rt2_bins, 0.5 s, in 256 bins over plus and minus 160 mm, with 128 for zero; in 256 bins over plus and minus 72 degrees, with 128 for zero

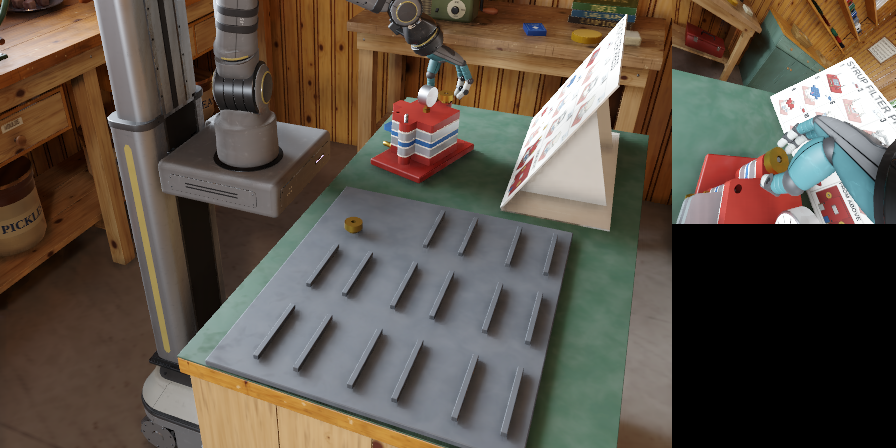R 438 178 125, 0 0 -100, 82 57 0, 42, tips 13 13 104, 18 67 106, 3 67 105. Base. Camera 728 -1112 657, -32 77 -55, 92 38 -1

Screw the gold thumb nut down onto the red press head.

0 128 128 128 128 128 198 124 128 128 128 128 128 128 128 128 128 128 128 128
